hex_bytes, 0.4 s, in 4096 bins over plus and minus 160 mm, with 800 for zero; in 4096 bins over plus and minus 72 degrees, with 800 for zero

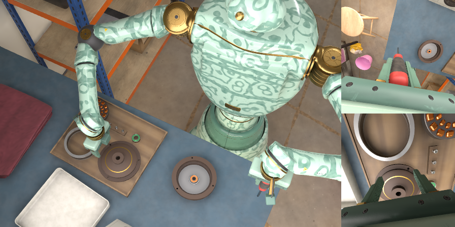R -310 1468 586, 1 100 0, 40 0 92, 72. L 234 1223 361, 0 100 0, -92 0 40, 29. Base. Camera 1545, -3 90 44, 100 4 0

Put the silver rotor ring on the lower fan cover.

C387998928038057F84D2800800800800800800D47800800800
